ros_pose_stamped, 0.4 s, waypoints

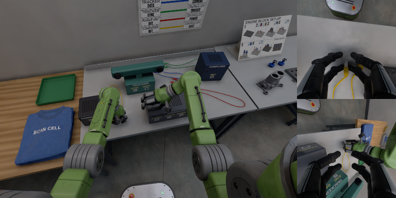R 499 -40 1048, 6 71 -71, -6 71 70, 27, tips 18 -21 146, 18 21 146, -18 21 146, -18 -21 146. L 524 129 873, 0 -1 -100, -19 98 -1, 18, tips 18 17 146, 18 -17 147, -18 -12 146, -18 12 145. Base. Head -6 55. Camera 105 -8 1671, 57 -6 -82, -11 -99 0
right_pose: {position: {x: 0.4994, y: -0.0404, z: 1.0482}, orientation: {x: -0.019, y: 0.923, z: 0.381, w: 0.038}}
right_gripper: {position: 0.0266}
right_thumb: {thumb_x: 0.0184, thumb_y: -0.0214, thumb_z: 0.1463}
right_index: {index_x: 0.0184, index_y: 0.0212, index_z: 0.1464}
right_middle: {middle_x: -0.0184, middle_y: 0.0212, middle_z: 0.1464}
right_ring: {ring_x: -0.0184, ring_y: -0.0212, ring_z: 0.1464}
left_pose: {position: {x: 0.5237, y: 0.1289, z: 0.8733}, orientation: {x: -0.096, y: 0.995, z: -0.006, w: 0.000}}
left_gripper: {position: 0.0180}
left_thumb: {thumb_x: 0.0184, thumb_y: 0.0169, thumb_z: 0.1464}
left_index: {index_x: 0.0184, index_y: -0.0171, index_z: 0.1469}
left_middle: {middle_x: -0.0184, middle_y: -0.0125, middle_z: 0.1456}
left_ring: {ring_x: -0.0184, ring_y: 0.0115, ring_z: 0.1449}
base: {forward: 0.0000, left: 0.0000, turn_left: 0.000}
head: {pan: -0.106, tilt: 0.958}

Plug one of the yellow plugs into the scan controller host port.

right_pose: {position: {x: 0.4994, y: -0.0413, z: 1.0479}, orientation: {x: -0.019, y: 0.922, z: 0.385, w: 0.038}}
right_gripper: {position: 0.0270}
right_index: {index_x: 0.0184, index_y: 0.0214, index_z: 0.1464}
right_middle: {middle_x: -0.0184, middle_y: 0.0214, middle_z: 0.1464}
right_ring: {ring_x: -0.0184, ring_y: -0.0214, ring_z: 0.1465}
left_pose: {position: {x: 0.5328, y: 0.1220, z: 0.9006}, orientation: {x: -0.357, y: 0.931, z: -0.073, w: -0.025}}
left_gripper: {position: 0.0186}
left_index: {index_x: 0.0184, index_y: -0.0168, index_z: 0.1470}
left_middle: {middle_x: -0.0184, middle_y: 0.0008, middle_z: 0.1399}
left_ring: {ring_x: -0.0184, ring_y: -0.0017, ring_z: 0.1395}
head: {pan: -0.112, tilt: 0.942}
